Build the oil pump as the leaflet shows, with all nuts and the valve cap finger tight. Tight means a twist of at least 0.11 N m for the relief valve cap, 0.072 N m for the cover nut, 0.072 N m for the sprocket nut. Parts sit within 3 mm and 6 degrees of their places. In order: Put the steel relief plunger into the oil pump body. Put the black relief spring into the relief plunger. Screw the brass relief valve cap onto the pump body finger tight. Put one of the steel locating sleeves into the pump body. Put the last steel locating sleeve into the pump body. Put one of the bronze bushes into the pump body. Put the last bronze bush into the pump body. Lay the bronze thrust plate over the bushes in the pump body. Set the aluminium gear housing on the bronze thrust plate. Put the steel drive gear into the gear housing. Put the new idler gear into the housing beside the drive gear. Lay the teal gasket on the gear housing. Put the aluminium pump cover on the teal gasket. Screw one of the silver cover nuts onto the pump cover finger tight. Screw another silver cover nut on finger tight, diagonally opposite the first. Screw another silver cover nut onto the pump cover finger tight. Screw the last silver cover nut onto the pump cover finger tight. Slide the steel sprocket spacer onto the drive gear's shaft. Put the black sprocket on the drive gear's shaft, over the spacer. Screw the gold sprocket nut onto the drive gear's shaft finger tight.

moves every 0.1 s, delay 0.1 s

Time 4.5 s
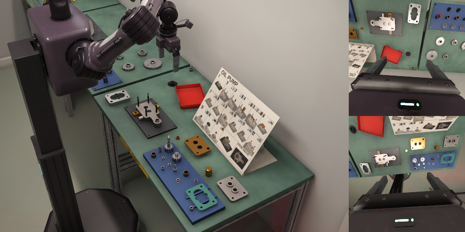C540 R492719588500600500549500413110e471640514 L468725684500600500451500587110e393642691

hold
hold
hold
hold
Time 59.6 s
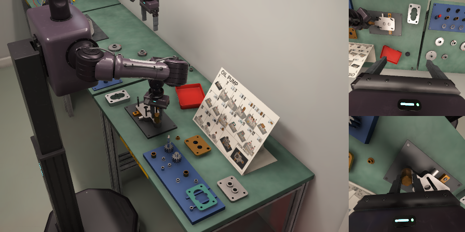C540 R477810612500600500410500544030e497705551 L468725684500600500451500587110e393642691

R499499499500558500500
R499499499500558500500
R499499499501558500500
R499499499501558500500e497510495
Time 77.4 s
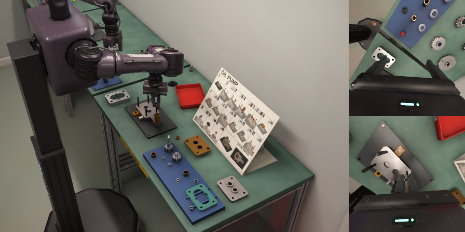C540 R475805629501600500599499486011e493704565 L418780704500600500542500591110e349686712

R500505498
R500504498
R499504499
R499505499
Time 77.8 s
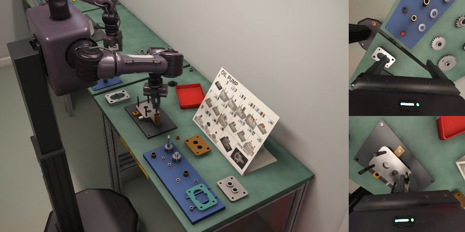C540 R475808629500600500599500486011e493706565 L418780704500600500542500591110e349686712

R500505498
R500505498
R500505499
R499505499
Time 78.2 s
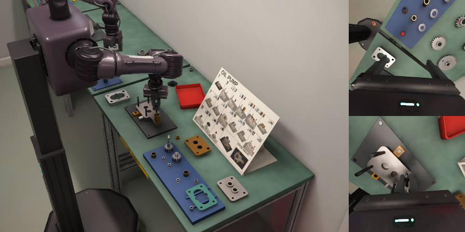C540 R475811629500600500599500486011e492707566 L418780704500600500542500591110e349686712

R499505499
R500505498
R500505498
R499504499
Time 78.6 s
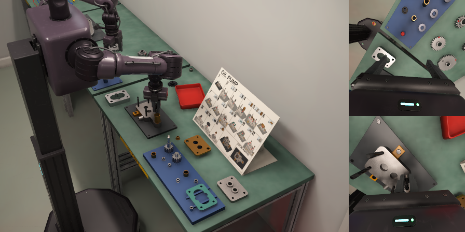C540 R475813629500600500599500486011e492709566 L418780704500600500542500591110e349686712

R499502499
hold
R500501498
hold
R500499499
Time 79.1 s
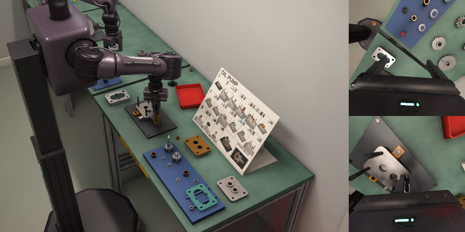C540 R475814629500600500599500486011e492709566 L418780704500600500542500591110e349686712

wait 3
R499499499500500500510
R499499499500500500509
hold
hold
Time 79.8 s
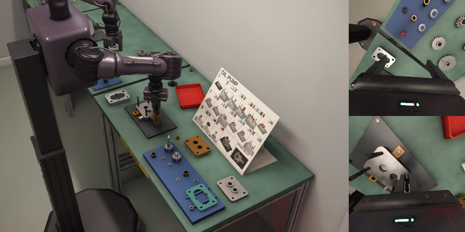C540 R475814629500600499599500486011e492709567 L418780704500600500542500591110e349686712

hold
hold
hold
R500495498
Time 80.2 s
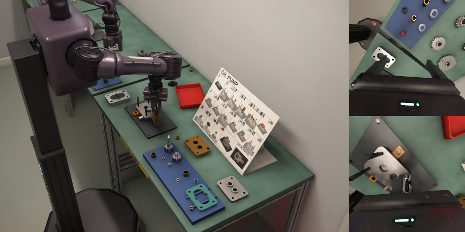C540 R475814629500600500599500486020e492709567 L418780704500600500542500591110e349686712

R500488498
R499478498
R499469496
R502465489500501500500
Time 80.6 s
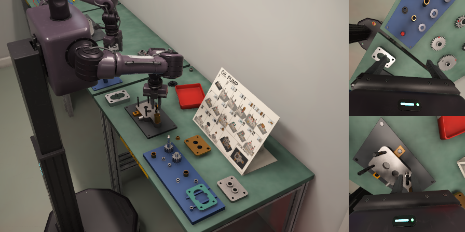C540 R475807629500600500599500486020e493707565 L418780704500600500542500591110e349686712

R505467481500502500500
R508477469500504500500e509486471
R510487458500505500500e509488460
R512494451500506501500e506493454
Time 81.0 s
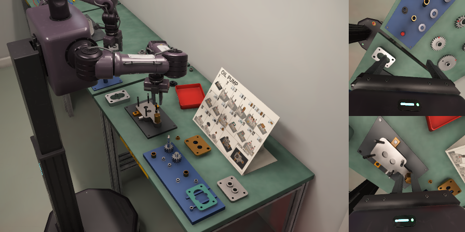C540 R478794616501600500598499480020e498698550 L418780704500600500542500591110e349686712

R513497448500506501503e502496450
R514499447500506500500e498496449
R514500447500506500500e494495447
R513501447500506500500
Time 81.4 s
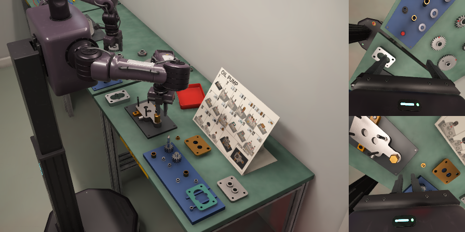C540 R484794596500600500596500472023e498697532 L418780704500600500542500591110e349686712

R513501447500506500500
R513502447499506500500
R514502447499506500500
R514503447500506500500
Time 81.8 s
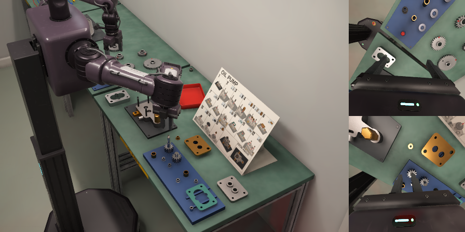C540 R491794570500600500593500462023e488695503 L418780704500600500542500591110e349686712

R513504447500506500503
R513505448500506500500
R513506448500506500500
R514507448500506499500
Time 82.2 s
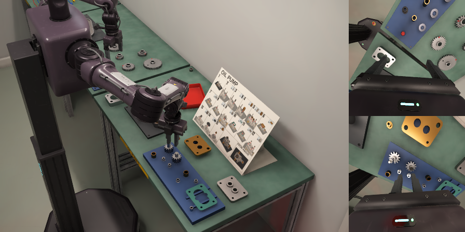C540 R496796550500600500589500455023e477694488 L418780704500600500542500591110e349686712

R513508448500506499500
R513508448500506500500
R513508448499506500500
R513508449499506500500
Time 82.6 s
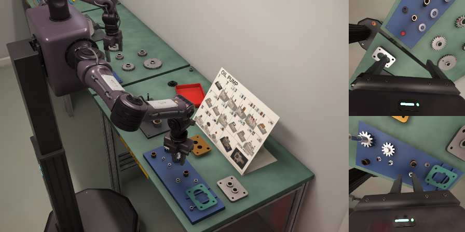C540 R503801523500600500584500446026e460693476 L418779704500600500542500591110e349686712

R514508449500506500500
R514508448500507500500e487501493 Le502499501
R513507449500506499500
R512508453500506499500
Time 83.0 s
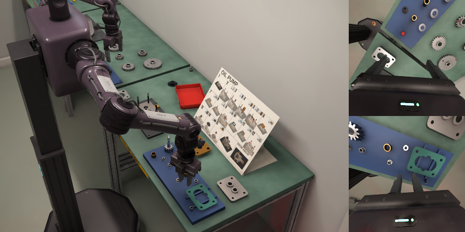C540 R509804501500600501579500438026e454693473 L418780704500600500542500591110e349686712

R510511456499505500500
R508512467499504500500
R505512477
R503510488500501499500
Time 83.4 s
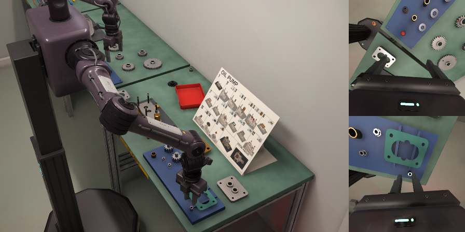C540 R513809486500600500575500434026e456693474 L418779704500600500542499591110e349686712

R500507496
hold
R498500501
hold
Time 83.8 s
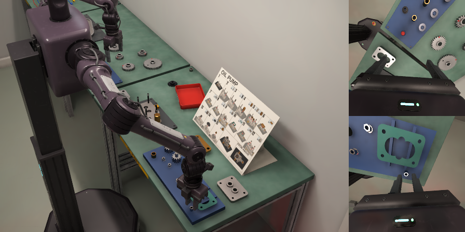C540 R513812484500600500574500433026e458693474 L418779704500600500542499591110e349686712

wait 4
R499499501
hold
R499499501
hold
hold
R499502501
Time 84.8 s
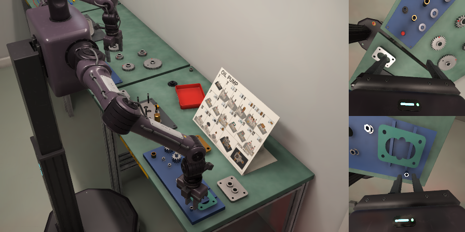C540 R513812484500600500574500433026e458693474 L418779704500600500542499591110e349686712

R499505501
R499510501
R499513501
R499511501
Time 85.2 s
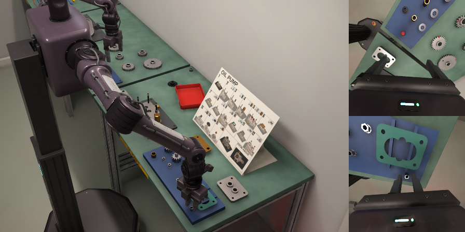C540 R514817485500600500574500433026e461694476 L418779704500600500542499591110e349686712

R499507500
R499503500500501500500
hold
hold
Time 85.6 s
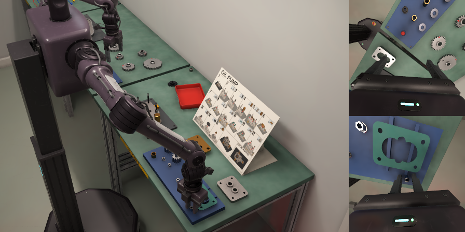C540 R514819485500600500574500433026e462695477 L418779704500600500542499591110e349686712

R499499500500499500473
hold
R499499500500500500500
hold
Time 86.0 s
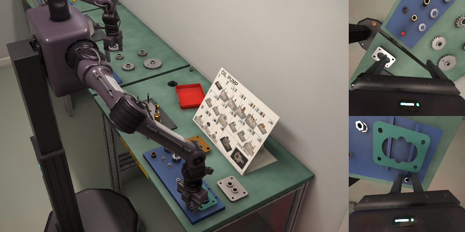C540 R514819485500600500574500433015e462695477 L418779704500600500542499591110e349686712

hold
hold
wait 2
R498494501
R497487504
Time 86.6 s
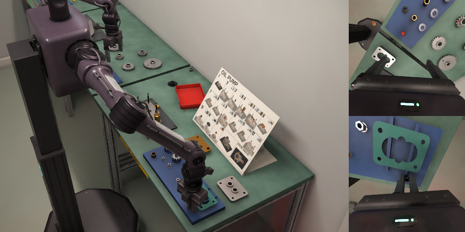C540 R514818485500600500574500433011e462695477 L418779704500600500542499591110e349686712

R495482512
R491480522500498500500
R486481533500496500500
R482483543500496500500
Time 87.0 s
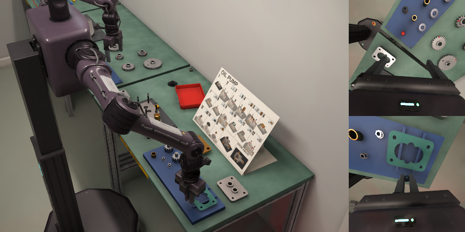C540 R510810494500600500576500435011e456693474 L418779704500600501542499591110e349686712

R480486549500496500500
R479489551500495501500
R478490551500495501500
R478489551500495500500
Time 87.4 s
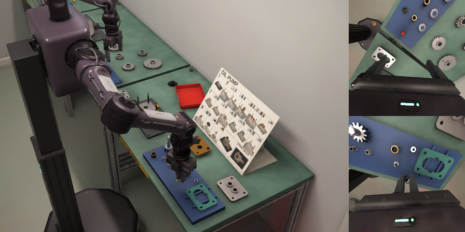C540 R501805517500600500581500441011e458693475 L418780704500600500542500591110e349686712

R479489551500495500500
R478489551500495500500
R479489551501495500500e529504519
R479489551501495501500e533502525
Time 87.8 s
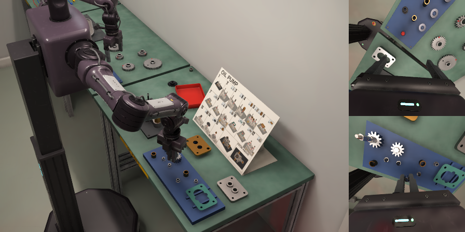C540 R492800540500600500585500447011e467694480 L418779704500600500542499591110e349686712

R480489551500495500500
R478490550500495500500
R478491551500495501500
R478493551500495501500
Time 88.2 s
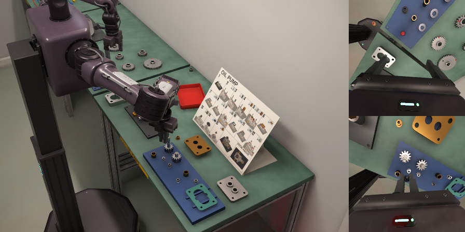C540 R485796560500600500588500453011e479695491 L418780704500600500542500591110e349686712

R479495551500495500500
R479496552501495500500
R478497552501495500500e522505560
R478498551501495500500e517498565
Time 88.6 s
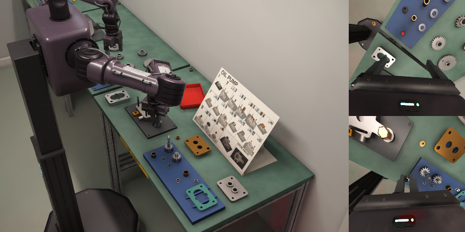C540 R474794586500600500592500461011e495699521 L418780704500600500542500591110e349686712

R479498551500494500500e511495568
R479497551500494500500e504495567
R478497551501495500500e498491564
R479498551501495500500e492494561
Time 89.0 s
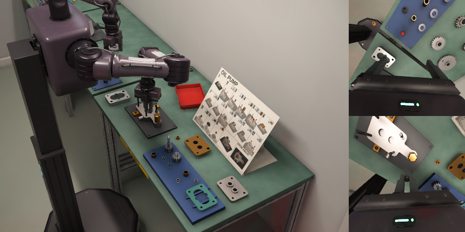C540 R465793610500600500595500469011e498696550 L418780705500600500542500591110e349686712

R479498550500495500500e487501557
R479498550501495500500e483504552
R481500546501495500500e481505546
R483503539501496500500e481504539
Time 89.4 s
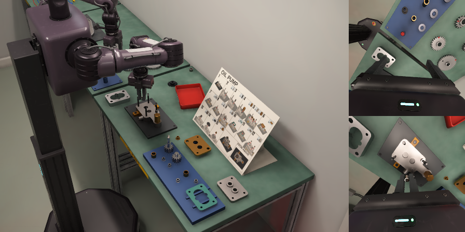C540 R457793630500600500597500475011e493696569 L418780704500600500542500591110e349686712

R487506528501497500500
R492508518
R497508507
R500506500
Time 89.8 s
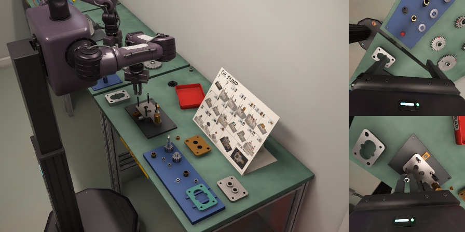C540 R453797642500600500598500479011e486699582 L418780704500600500542500591110e349686712

hold
hold
R499499499
hold
